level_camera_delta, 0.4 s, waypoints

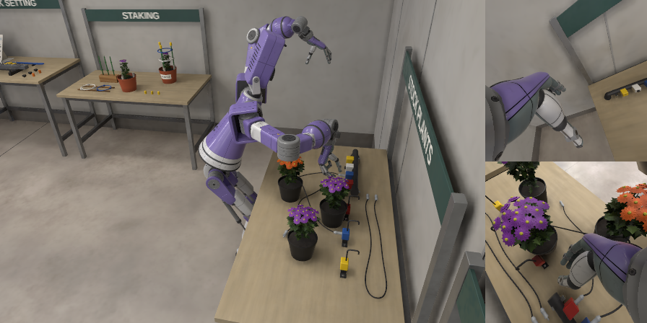R 384 1051 1493, 59 77 -25, -81 53 -26, 22, tips 15 28 124, 24 65 125, 7 65 125, -10 41 66. L 373 704 2050, 0 100 0, -100 0 4, 96, tips 15 12 123, 21 -106 124, 4 -106 125, -13 -107 122. Base. Camera 1231, -3 54 84, 100 5 0

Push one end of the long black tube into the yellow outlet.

R481584492488527506501t500502500i500499500m500499500r500500500 L500500500
